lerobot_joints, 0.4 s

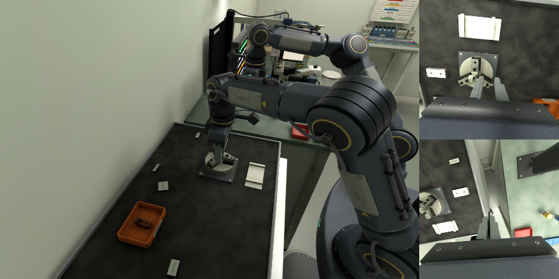R joints 3 42 44 59 -45 99 -157, 551 -133 1126, 0 0 -100, 16 -99 0, 4. L joints -11 33 6 79 -23 76 40, 517 143 1053, 0 0 -100, -28 96 0, 24. Torso joints 522. Base. Camera 260 633 1530, 41 -68 -60, -85 -53 3
{"right_j1.pos": 3.0, "right_j2.pos": 42.5, "right_j3.pos": 43.6, "right_j4.pos": 59.1, "right_j5.pos": -44.6, "right_j6.pos": 98.6, "right_j7.pos": -156.7, "right_grip.pos": 3, "left_j1.pos": -11.0, "left_j2.pos": 32.5, "left_j3.pos": 6.5, "left_j4.pos": 78.9, "left_j5.pos": -23.2, "left_j6.pos": 76.0, "left_j7.pos": 40.0, "left_grip.pos": 22, "t1.pos": 522.2, "forward.pos": 0.0, "left.pos": 0.0, "turn_left.pos": 0.0}

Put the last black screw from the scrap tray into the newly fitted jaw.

{"right_j1.pos": 2.9, "right_j2.pos": 42.5, "right_j3.pos": 43.6, "right_j4.pos": 59.1, "right_j5.pos": -44.6, "right_j6.pos": 98.7, "right_j7.pos": -156.7, "right_grip.pos": 0, "left_j1.pos": -0.8, "left_j2.pos": 32.5, "left_j3.pos": 4.1, "left_j4.pos": 72.3, "left_j5.pos": -22.6, "left_j6.pos": 78.0, "left_j7.pos": 26.1, "left_grip.pos": 22, "t1.pos": 522.2, "forward.pos": 0.0, "left.pos": 0.0, "turn_left.pos": 0.0}
